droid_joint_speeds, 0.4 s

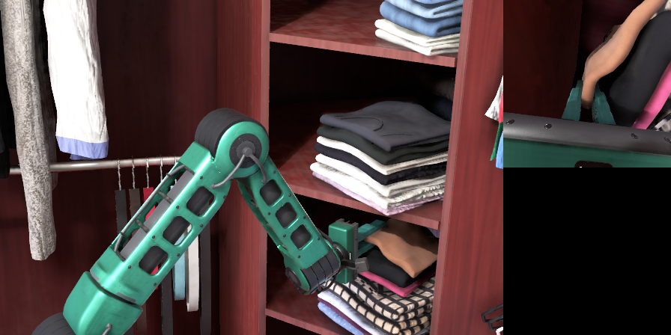R joints 72 38 -2 117 -44 -59 50, 625 -748 232, 61 -79 1, -3 -3 -100, 17. Camera -910 -124 1009, 91 -19 -36, -21 -98 1

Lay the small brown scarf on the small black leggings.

[0.00, -0.04, 0.05, 0.03, 0.16, 0.04, 0.21, 1.00]
